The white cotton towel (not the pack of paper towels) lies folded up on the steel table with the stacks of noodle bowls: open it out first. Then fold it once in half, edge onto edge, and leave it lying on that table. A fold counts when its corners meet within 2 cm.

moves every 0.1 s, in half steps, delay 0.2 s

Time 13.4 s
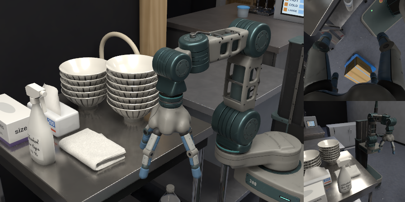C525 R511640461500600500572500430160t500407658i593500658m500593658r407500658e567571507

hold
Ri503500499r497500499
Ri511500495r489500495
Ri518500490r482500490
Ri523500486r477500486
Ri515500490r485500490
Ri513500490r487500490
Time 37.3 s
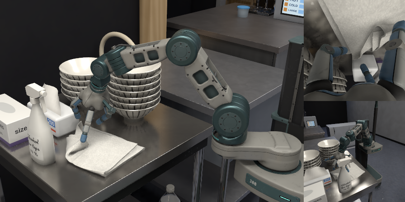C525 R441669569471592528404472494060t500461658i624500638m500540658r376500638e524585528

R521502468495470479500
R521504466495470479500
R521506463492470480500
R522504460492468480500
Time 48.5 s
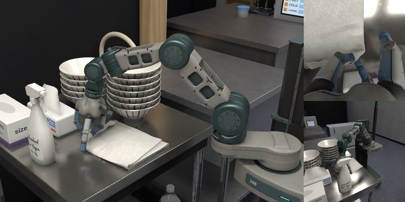C525 R441678556481598504402481502002t500490658i598500656m500511659r403500656e519590534

Rt500487499i520500487m500511498r478500486
Rt500485501i516500489m500514500r482500487
Rt500486502i513500490m500515501r487500490
R500500500t500494501m500508501r492500494
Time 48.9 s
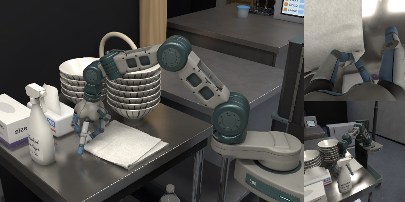C525 R440680556481598504402481503013t500483656i614500646m500515656r386500647e518592533

Rt500499500m500502500
hold
Rt500505498i499500500m500492497r501500501
Rt500509496i496500504m500487494r505500504
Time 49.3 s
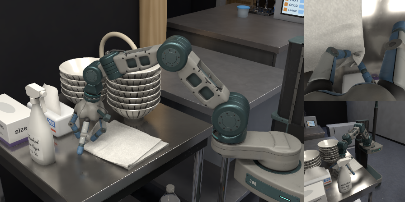C525 R440680556481598504402480503033t500474658i623500639m500526657r376500638e518592533

Rt500510496i493500506m500485494r507500506
Ri493500505m500491496r507500506
Rt500502500i493500505m500497500r507500505
Rt500499502i493500505m500502502r507500505
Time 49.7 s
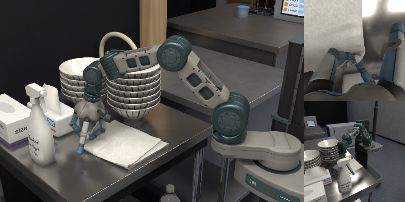C525 R440680556481598504402480503011t500483654i619500643m500513652r381500643e518592533

R500496500t500497502i493500505m500504503r507500505
R493474501502498501500i493500505m500504502r507500505
R488454501502496501500t500498501m500503502r504500503
R493452501500494500500i501500500m500503502r500500499
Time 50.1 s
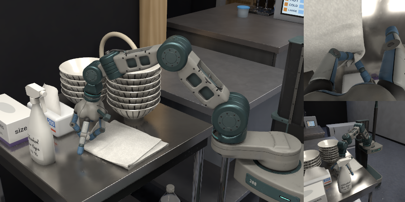C525 R440679556481598504402481503014t500482655i611500649m500515654r389500649e518592533

R502464501501490498500t500499501i505500497r496500497
R513476500502484496500t500495502i513500490m500507502r487500491
R529484496503480495500t500495501i510500492r487500490
R545488496503474490500i508500494r489500491
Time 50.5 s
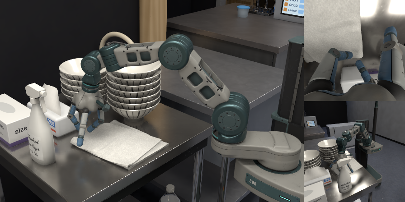C525 R439670556481598504402481497019t500480657i611500649m500518656r389500649e519591533

R555490496504468488500i506500494
R560492496503466490500r497500497
R562494497503466490500
R564494498501466489500
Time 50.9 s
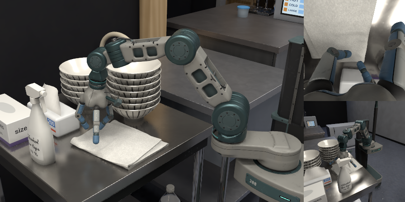C525 R449668555486599503404487476030t500475657i622500640m500524658r377500639e524586533

R561496499501464489500t500501500
R560498501501464489500
R558500504502466492500
R558502509501468494500
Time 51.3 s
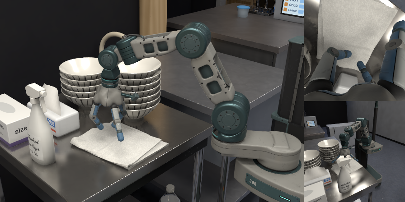C525 R462667554492600501413494452030t500476657i624500638m500524658r376500638e532581532

R557504511501466494500
R556508513501466494500
R556510513500466496500
R557512515500466496500
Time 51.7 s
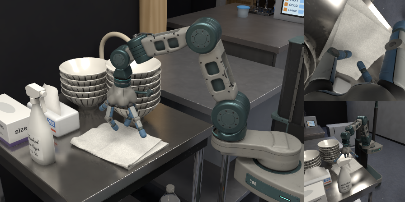C525 R474668556496600501427497431029t500476657i624500638m500524658r376500638e539577532

R558514518500466496500
R559518521500466496500
R558520522500466496500
R558522522499466497500
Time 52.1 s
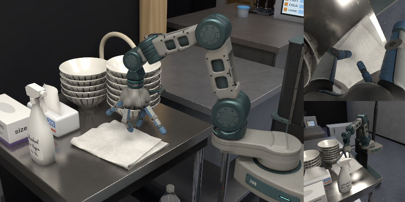C525 R487671559498600500447499415029t500476657i624500638m500524658r376500638e547574534

R554522522501468498500
R535514515501480498500
R513504506
hold
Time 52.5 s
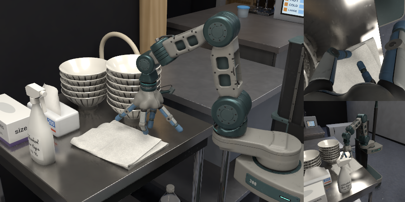C525 R497675563499600500466500406029t500476657i624500638m500524658r376500638e553573536

R500500500
hold
R481502493500504500500t500489500m500510500
R446502482500508500500
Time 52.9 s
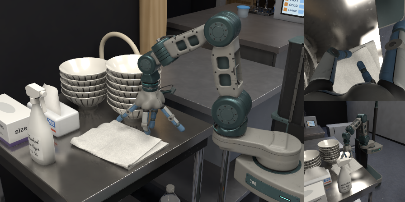C525 R499675564500600500469500405029t500476657i624500638m500524658r376500638e554573536

R421502474500510500500
R416504471500510500500
R422508472500510500500
R428512475501512503500
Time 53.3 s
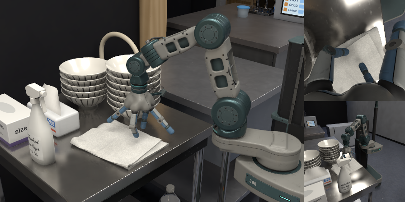C525 R487676560501600500464500407049t500466657i624500638m500534658r376500638e547575536

R441518479501510503500
R458524486499506502500
R475526492499504502500
R488524496
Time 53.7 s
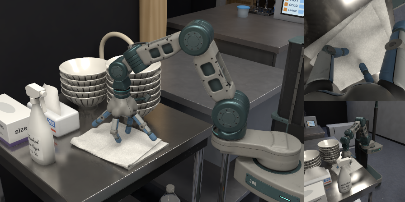C525 R474678556501600500458500409050t500465657i624500638m500534658r376500638e535579535

R506516496
R522508496500502500500
R531502496500504500500
R537502494500504500500m500501500
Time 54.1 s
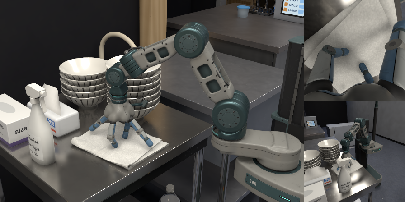C525 R472683555500600500456500410049t500466657i624500638m500534658r376500638e531582536

R537502494500504500500
R537502494500504500500
R529492496
R516474499
